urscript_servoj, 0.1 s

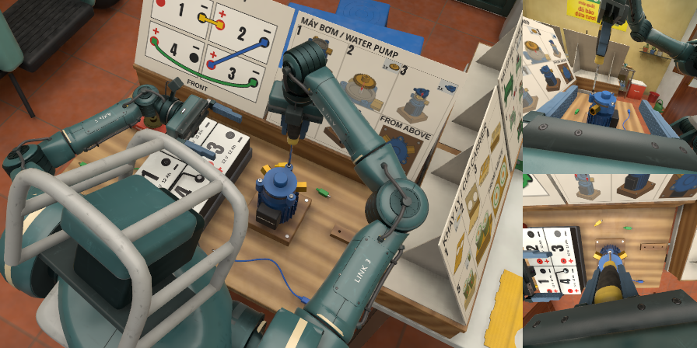R joints 100 11 -80 72 -85 103 -130, 508 -21 313, 2 0 -100, 21 -98 0, 29. L joints 38 50 -42 92 -32 63 -85, 464 129 244, 0 -100 -1, -100 0 1, 110. Torso joints 352. Base. Camera -98 -231 1163, 48 22 -85, 47 -88 3
servoj([1.7482, 0.1970, -1.3998, 1.2587, -1.4802, 1.8049, -2.2631]) # right
rq_move(188) # right
servoj([0.6681, 0.8807, -0.7370, 1.6094, -0.5652, 1.0966, -1.4796]) # left
rq_move(1) # left
set_torso([0.352])
set_base([0.000, 0.000, 0.0000])

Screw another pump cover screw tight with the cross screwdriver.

servoj([1.7467, 0.1971, -1.4102, 1.2622, -1.4804, 1.7981, -2.0347]) # right
rq_move(255) # right
servoj([0.6697, 0.8796, -0.7377, 1.6073, -0.5655, 1.0974, -1.4785]) # left
